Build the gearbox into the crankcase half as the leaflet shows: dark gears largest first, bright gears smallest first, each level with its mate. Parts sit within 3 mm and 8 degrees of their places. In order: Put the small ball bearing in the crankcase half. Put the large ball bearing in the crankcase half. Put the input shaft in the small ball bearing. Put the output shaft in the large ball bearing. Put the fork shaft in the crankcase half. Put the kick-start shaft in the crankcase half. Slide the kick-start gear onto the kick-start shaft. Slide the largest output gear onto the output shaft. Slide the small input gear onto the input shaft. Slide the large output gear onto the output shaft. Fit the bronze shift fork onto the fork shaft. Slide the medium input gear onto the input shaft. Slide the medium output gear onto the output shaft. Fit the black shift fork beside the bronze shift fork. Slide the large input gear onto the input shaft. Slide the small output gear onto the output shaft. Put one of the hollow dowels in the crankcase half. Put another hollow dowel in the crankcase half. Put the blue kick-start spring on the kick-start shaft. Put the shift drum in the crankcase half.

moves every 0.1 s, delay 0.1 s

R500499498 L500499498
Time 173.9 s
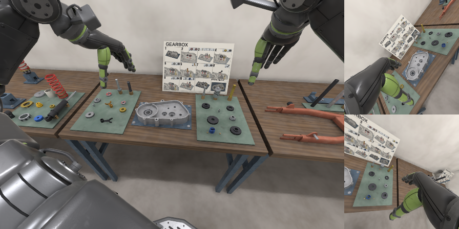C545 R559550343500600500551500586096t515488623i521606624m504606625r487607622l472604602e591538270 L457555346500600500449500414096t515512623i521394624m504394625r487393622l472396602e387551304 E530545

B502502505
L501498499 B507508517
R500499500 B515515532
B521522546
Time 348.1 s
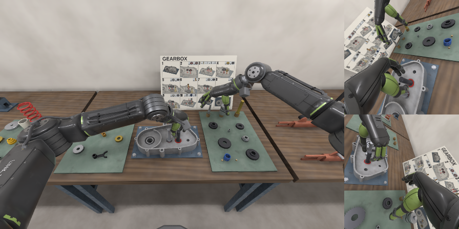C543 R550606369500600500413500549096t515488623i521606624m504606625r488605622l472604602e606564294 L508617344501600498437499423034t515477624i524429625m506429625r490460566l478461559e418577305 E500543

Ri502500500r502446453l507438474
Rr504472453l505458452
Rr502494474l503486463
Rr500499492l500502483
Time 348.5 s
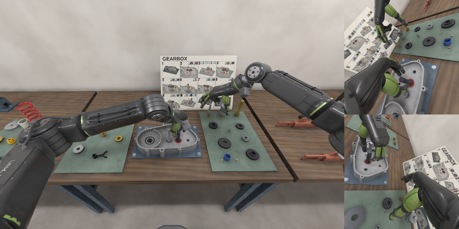C543 R550606369500600500413500549096t515488623i524605624m506606625r490541578l478538579e606564294 L508617344501600498437499422034t515477624i524429625m506429625r490460566l478461559e418577305 E500543

Rr500500495l501501494
R499499500t500505501i500494501m500495500 L499495499
R499499502 L499488499
R500498506t500508501i500493501m500488500 L499479500e499487503
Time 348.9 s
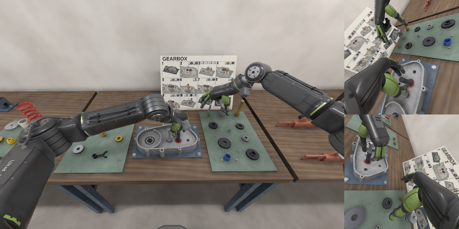C543 R550606370500600500413500549096t515489623i524603625m506605625r490540567l479539560e606564294 L508616344501600498437499422034t515477624i524429625m506429625r490460566l478461559e418577305 E500543

R500498510t500507500i500495500m500495500 L499470500
R500499512t500513500i500488500m500488500 L495467500500502500500
R500499512t500503501i500499500m500498500 L489471501500504500500
R501499512t500514501i499494501m500491500r500501498l500501498 L479479502500507500500
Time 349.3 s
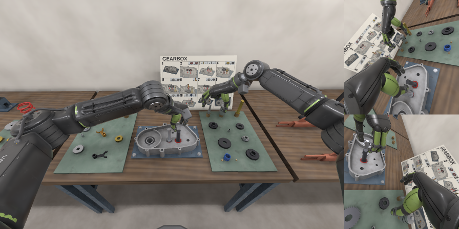C543 R550607374500600500413500549078t515500624i524593626m506594625r490540567l479539560e603564297 L507605344501600498436500423034t515478624i524429625m506429625r490460566l478461559e418570306 E500543

R500499512t500509500i500492500m501492500r500501499l500501500 L469489500501510500500
R500499513t500507499m501488500l500500501 L462495499501513500500
R500498513t500506499i500492499m500488500r500500501 L460498501501514500500
R501498512t500509500i500489500m500495500 L461500503501513500500
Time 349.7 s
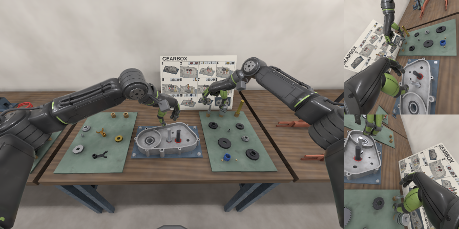C543 R550607380500600500413500549057t515511625i524584626m507583625r490541566l479539559e597564300 L495599345501600499425500433034t515478624i524429625m506429625r490460566l478461559e407568302 E500543

R501498512t500508500i500495500m500495500 L462501504500512501500
R501499511t500503500i500495500m500497500 L464505503500510501500
R500501510t500501499i500497499l500500499 L467511502e481502484
R500503508t500509499i500492499m500495499r500500498l500500498 L468514500
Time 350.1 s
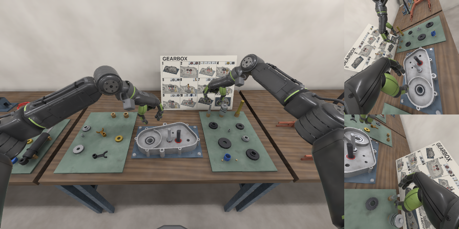C543 R551606386500600500413500549041t515519625i524576626m506575625r490540566l479539560e591563304 L479601347500600500415500448034t515478624i524429625m506429625r490460566l478461559e396569294 E500543

R500505506t500503500i500498500m500498500r500500499l500500499 L467515499
R500508503t500499500i500501500m500501500l500500501 L469514499
R500510500m500502500r500500501l500500501 L475511499
R501512499i500502500 L482507499
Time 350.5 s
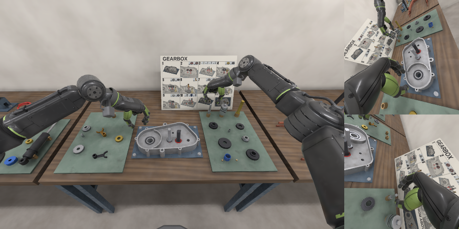C543 R551609389500600500413500549034t515523624i524572625m506572625r490540565l479539559e586564306 L465607347500600500414500449034t515478624i524429625m506429625r490460566l478461559e388571286 E500543

R501513499 L488505500
R501511498 L493502501
R500508498 L497501500
R500506498
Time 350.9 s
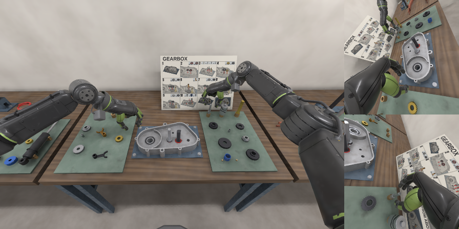C543 R551615389500600500413500549038t515521624i524573625m506573625r490540566l478539560e586567306 L459610347500600500414500449034t515478624i524429625m506429625r490460566l478461559e386572282 E500543

R500504498
R500501499
R500500499
hold
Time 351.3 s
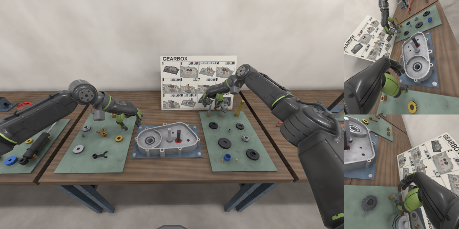C543 R551617389500600500413500549038t515521624i524573625m506573625r490540566l478539560e586568306 L458610347500600500414500449034t515478624i524429625m506429625r490460566l478461559e386572282 E500543

hold
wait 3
R501498498 L501499499
R501497498
hold
